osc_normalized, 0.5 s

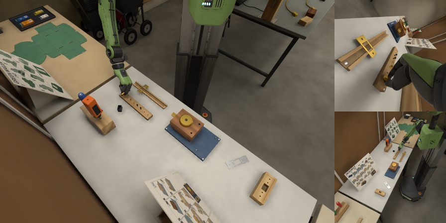R 232 -410 42, 35 -26 -90, 60 80 0, 0, tips 15 37 124, 17 55 126, 6 45 63, -10 42 56. Base. Camera 827 -103 806, -54 -5 -84, -10 99 1

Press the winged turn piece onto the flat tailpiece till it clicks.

[-0.006, 0.003, 0.221, 0.000, 0.000, 0.000, 1.00, 0.000, 0.000, 0.000, 0.000, 0.000, 0.000, 0.000, 0.000, 0.000, 0.000, 0.000, 0.000, 0.000, 0.000, 0.000]
